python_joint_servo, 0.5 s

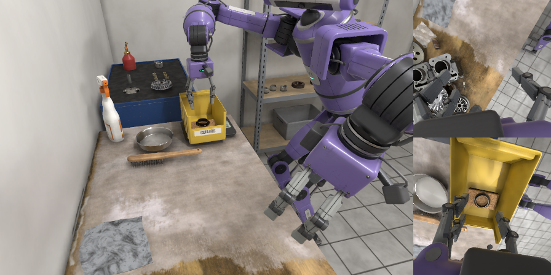R joints 132 53 -89 103 -76 81 -13, 555 10 154, 0 0 -100, -100 2 0, 72. L joints 31 98 17 51 107 -100 -74, 505 666 231, 24 -29 -93, -76 -65 0, 128. Torso joints 354. Camera 733 973 592, -17 -83 -53, -98 22 -3
right.servo_j([2.298, 0.925, -1.548, 1.790, -1.330, 1.422, -0.224])
right.gripper.move(0.072)
left.servo_j([0.538, 1.718, 0.302, 0.896, 1.872, -1.750, -1.297])
left.gripper.move(0.128)
torso.move(0.354)

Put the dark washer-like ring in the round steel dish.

right.servo_j([2.184, 0.886, -1.595, 1.796, -1.452, 1.325, -0.195])
left.servo_j([0.541, 1.719, 0.300, 0.894, 1.873, -1.752, -1.298])
